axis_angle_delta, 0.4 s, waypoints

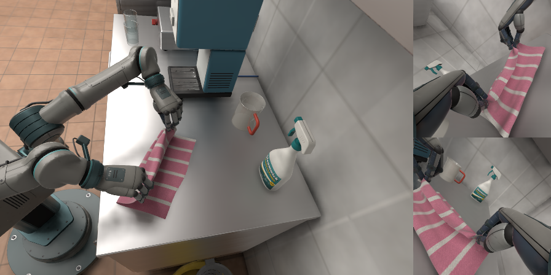R 495 253 981, 23 19 -96, 77 57 30, 0, tips 15 47 122, 21 60 122, 4 59 123, -13 53 120, -28 56 107. L 417 463 980, 28 -8 -96, -92 28 -29, 0, tips 15 -44 121, 21 -57 122, 4 -56 122, -12 -51 119, -28 -53 107. Camera 695 102 1572, -21 55 -81, 83 54 16

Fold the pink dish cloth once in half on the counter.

right position: -0.3 0.2 0.2; rotation: -0.63 0.34 0.69 1.1; thumb: 0.2 1.6 -0.7; index: -0.1 -0.9 -0.2; middle: 0.0 -0.3 -0.1; little: 0.0 0.0 0.0
left position: -0.7 0.1 0.9; rotation: 0.05 0.34 0.94 0.8; thumb: 0.2 -1.4 -0.6; index: -0.1 0.9 -0.3; middle: 0.0 0.2 -0.1; ring: 0.0 0.0 0.0
